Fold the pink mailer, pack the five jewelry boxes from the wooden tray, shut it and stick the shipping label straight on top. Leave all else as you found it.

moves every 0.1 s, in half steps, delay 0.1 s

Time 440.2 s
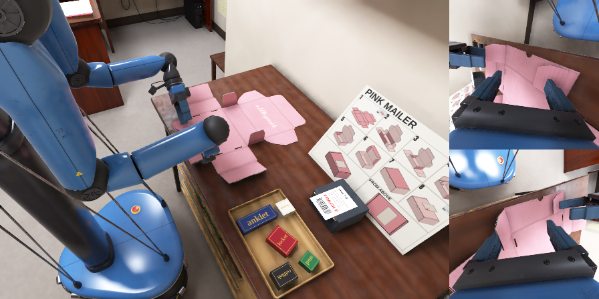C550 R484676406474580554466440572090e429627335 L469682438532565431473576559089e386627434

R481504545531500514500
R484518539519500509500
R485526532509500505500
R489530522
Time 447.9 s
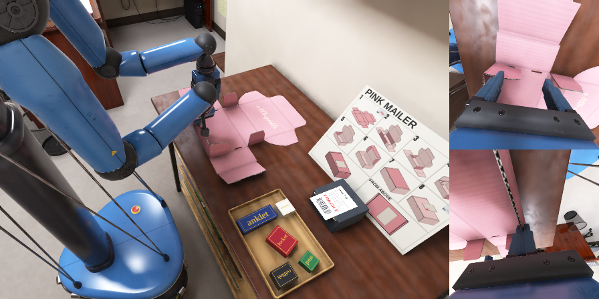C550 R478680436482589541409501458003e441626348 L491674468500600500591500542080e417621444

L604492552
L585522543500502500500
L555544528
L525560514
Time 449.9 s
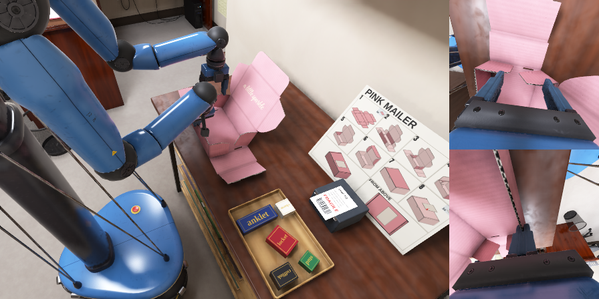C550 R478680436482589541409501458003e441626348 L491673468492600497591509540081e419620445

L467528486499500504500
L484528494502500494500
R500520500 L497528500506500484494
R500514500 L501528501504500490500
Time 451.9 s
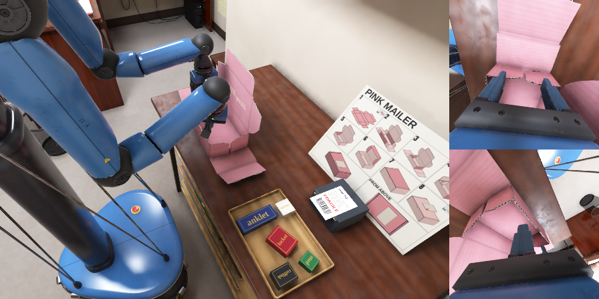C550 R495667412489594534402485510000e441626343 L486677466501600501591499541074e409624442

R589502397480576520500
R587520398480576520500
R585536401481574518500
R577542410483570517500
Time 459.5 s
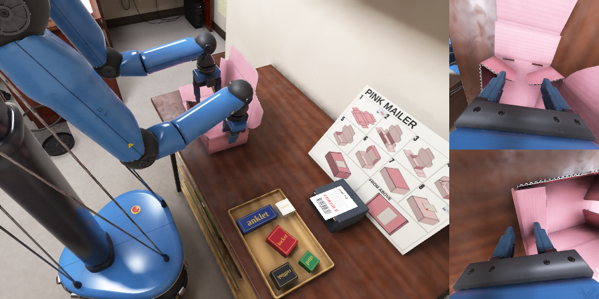C550 R509678418491597521459477588041e453623354 L488676467502600500591498541074e412623442

L487512521499500504500
L486514519499500504500
L489520512
L492526506
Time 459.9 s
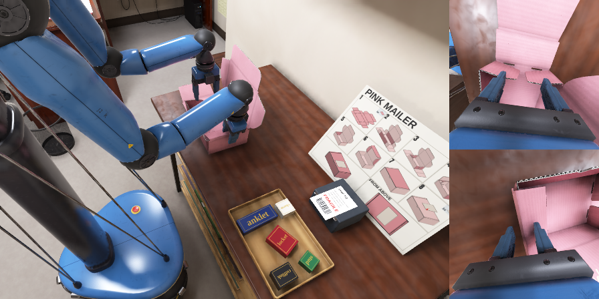C550 R509678417491597521459477588041e453623354 L487676471500600500591500541073e412623443

L495530503
L495532503
hold
hold
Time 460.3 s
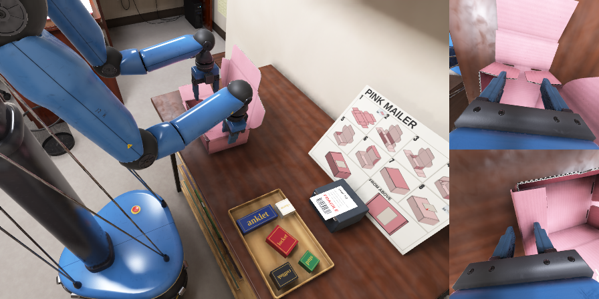C550 R509678417491597521459477588041e453623354 L487676471501600500591499541072e412623443

L493532502499500504488
hold
hold
hold
hold
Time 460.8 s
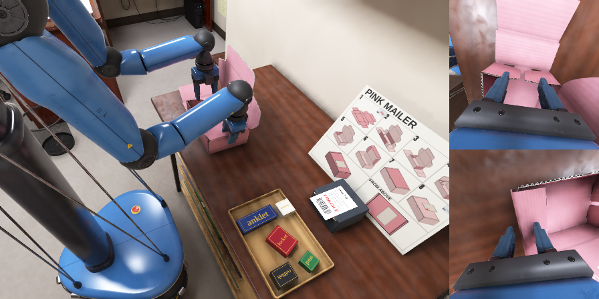C550 R509678417491597521459477588041e453623354 L486677471501600500591499541058e411623443

R503504500
hold
hold
R502516507470502471500
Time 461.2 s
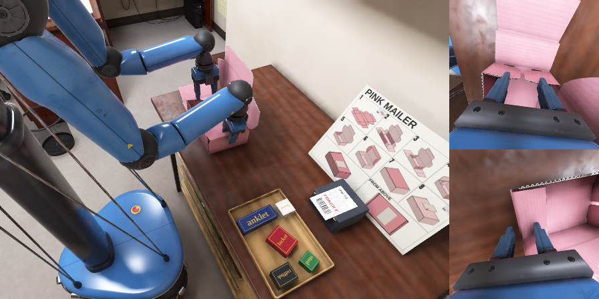C550 R509678417491597521459477588041e453623354 L486677471501600500591499541058e411623443

R501524514444504440496
R508528512462502434500
R519528506501496445484
R524528497520494453500
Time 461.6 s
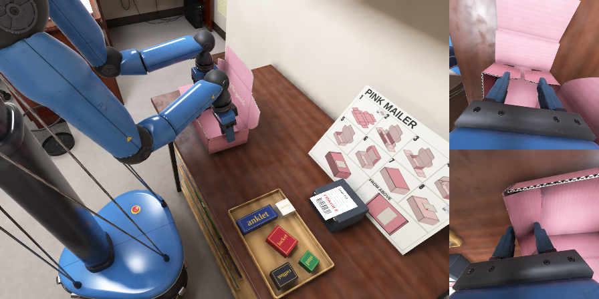C550 R510682420529596497460515590040e445625354 L486677471501600500591499541058e411623443

R525526493522494460475
R521528492518496471500
R515528498512498481491
R514526496502500489492
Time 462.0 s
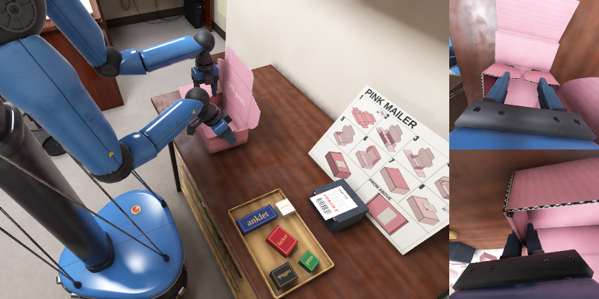C550 R513684419552584515459509591015e438626344 L486677471501600501591499541059e412623443

R511524494494500495492
R509522492491502498493
hold
hold
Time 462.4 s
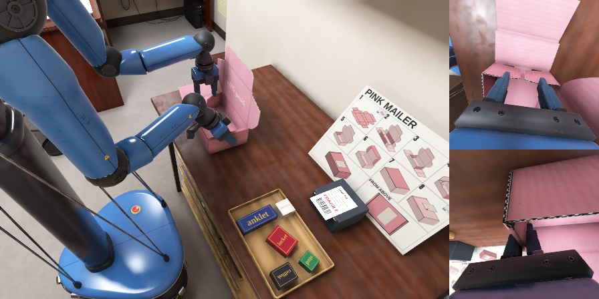C550 R513685419554582516459509591014e438627344 L486677471501600500591499541059e412623443

R510522495493500499507
R511526494
R509526492
R508530494497502500500
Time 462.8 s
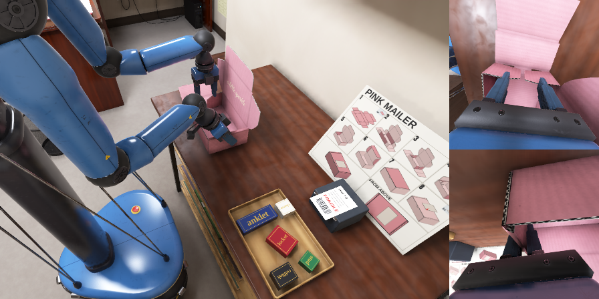C550 R513686419555582516459510591016e438627344 L486677471501600500591499541059e412623443

R507534493499502501500
R507538493500500503500
R507540493500500503500
R505540491
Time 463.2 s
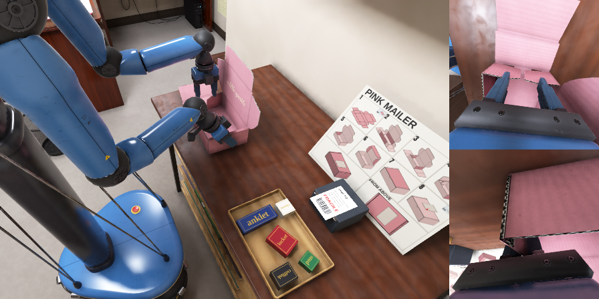C550 R513688419553583518459506591015e438627344 L486677471501600500591499541059e412623443

R506542490
R506542490497500497500
hold
hold
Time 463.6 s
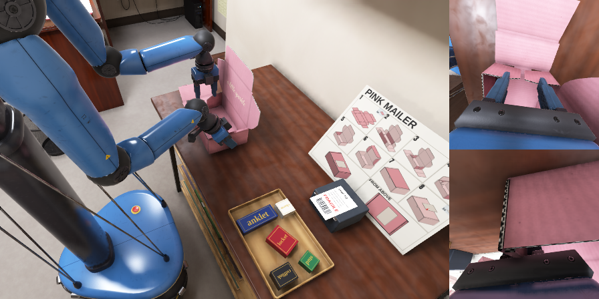C550 R513690419552584518459505591015e439626345 L486677471501600500591499541059e412623443

R508528491497500495505 L497510500
R507520493 L499492499499500504460
R507514493 L501462501497496503460
R509508492 L509436511497484500460
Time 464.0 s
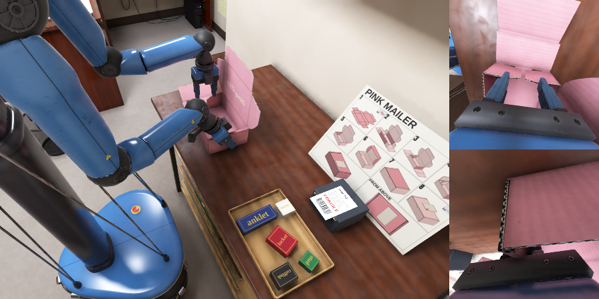C550 R513690419551584518459505591015e438627344 L486675471499600500591501541060e412623444

R529506486 L517448532494458500500
R551506479498498496500 L527474551492432501460
R559506475 L529490558490422502464
R559506475497498495500 L525496557489420503500
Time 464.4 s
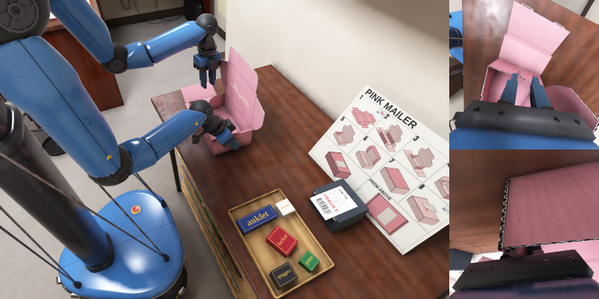C550 R520690417551584519458505591015e440626345 L490665479501600495569503572019e419619450

R559506475497498495500 L509510556489420503500
R555506474497498495500 L490524553489420503500
R534506480 L479534551488420505500
L477536550488422505500
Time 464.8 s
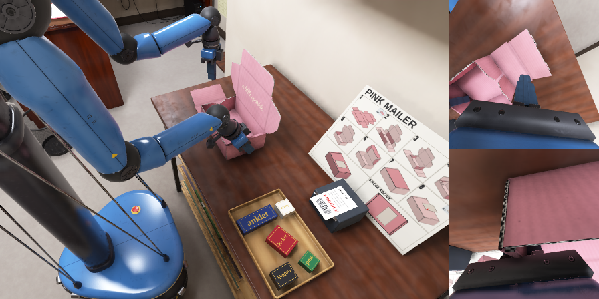C550 R531690413551584520457505590015e444626347 L490668491503599486515513598000e421617457

L480534547489428503500
L483532541490436505500
L487522526493456505500
L494512513496476502500
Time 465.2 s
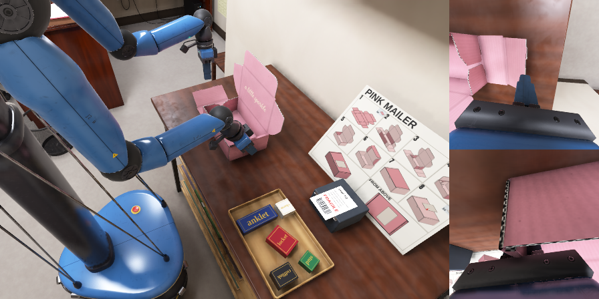C550 R531690412551584520457505590015e444626347 L486676500508598481464521591000e419616461

L498504506
L499502501500498500500
hold
hold
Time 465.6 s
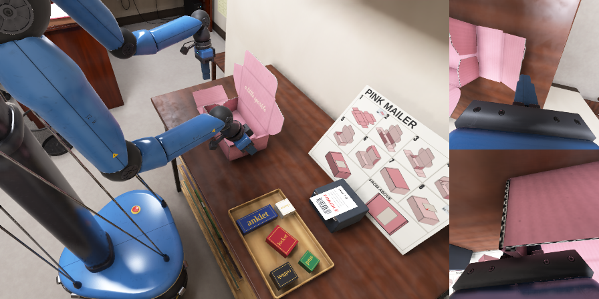C550 R531690412551584520457505590015e444626347 L485676501509598480458522588000e419617461

L500530500
L497562500
L494574500501500501500
L494566500
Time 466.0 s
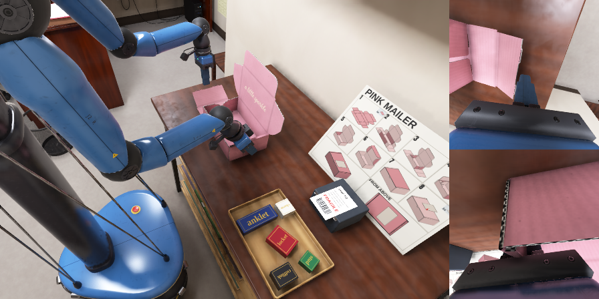C550 R531690412551584520457505590015e444626347 L484687501509598480458521588000e419616462

L501538493497502497500
L506508487493502493500
L510486480494500495500
L511474475
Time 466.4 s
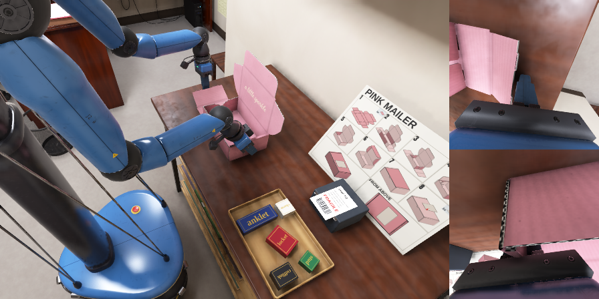C550 R531690412551584520456505590015e444626347 L485691499511597477459526588000e419616462

L514472472
L514474472
L516478466499500501500
L519478463
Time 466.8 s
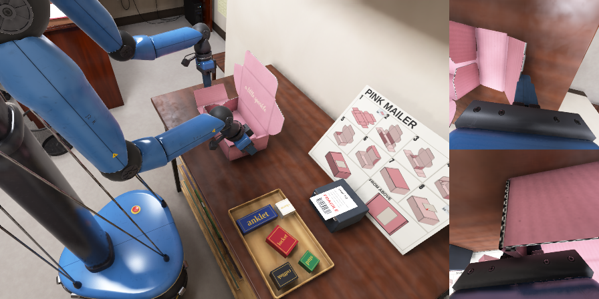C550 R531690412551584520457505590015e444626347 L488684493511597477459526587000e418618458

L518484465497500500500
L516490466496500499500
L515496468493500496500
L513502474493500496500
